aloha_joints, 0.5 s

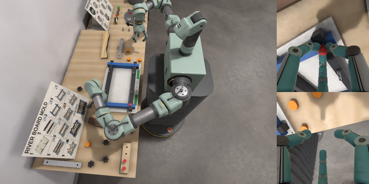R joints 67 81 -52 140 -126 128 -31, 293 -357 165, 0 0 -100, -72 -70 0, 56, tips 0 -36 146, 31 18 147, -31 18 146. L joints 81 36 -84 98 -135 114 24, 515 178 76, 1 2 -100, 100 0 1, 13, tips 0 14 145, 12 -8 145, -13 -8 145. Torso joints 388. Base. Camera 228 521 1002, 4 -43 -90, -100 -7 -1
[1.416, 0.621, -1.458, 1.707, -2.365, 1.986, 0.421, 0.09, 0.000, 0.014, 0.145, 0.012, -0.008, 0.145, -0.013, -0.008, 0.145, 1.172, 1.410, -0.908, 2.441, -2.206, 2.236, -0.544, 0.39, 0.000, -0.036, 0.146, 0.031, 0.018, 0.147, -0.031, 0.018, 0.146, 0.388, 0.000, 0.000, 0.000]

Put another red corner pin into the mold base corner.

[1.413, 0.619, -1.459, 1.706, -2.366, 1.984, 0.423, 0.09, 0.000, 0.016, 0.145, 0.013, -0.009, 0.145, -0.014, -0.009, 0.145, 1.172, 1.408, -0.908, 2.439, -2.207, 2.237, -0.545, 0.39, 0.000, -0.036, 0.146, 0.031, 0.018, 0.146, -0.031, 0.018, 0.146, 0.388, 0.000, 0.000, 0.000]
